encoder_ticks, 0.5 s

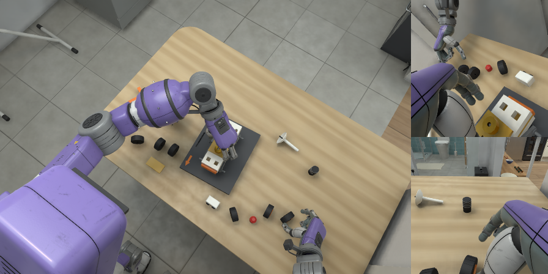R joints 87 82 -86 110 50 -26 81, 509 -321 67, 17 47 -86, 94 -34 0, 38, tips 15 11 125, 15 83 126, 6 43 74, -10 40 66. L joints 94 13 -53 64 90 -91 -63, 546 -11 140, 0 0 -100, 30 95 0, 65, tips 15 -7 124, 24 -86 126, 6 -88 125, -10 -41 66. Torso joints 430. Base. Camera 271 -150 1058, 28 19 -94, 58 -82 0
3036,2981,1074,3296,2615,1755,2964,38,15,11,125,15,83,126,6,43,74,-10,40,66,3116,2199,1440,2778,3070,1017,1326,65,15,-7,124,24,-86,126,6,-88,125,-10,-41,66,430,0,0,2048

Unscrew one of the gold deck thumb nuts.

3055,2996,1087,3314,2665,1734,2930,38,15,11,125,15,83,126,6,43,74,-10,41,66,3134,2156,1428,2679,3087,963,1179,39,15,-21,124,24,-73,125,6,-74,125,-10,-41,66,430,0,0,2048
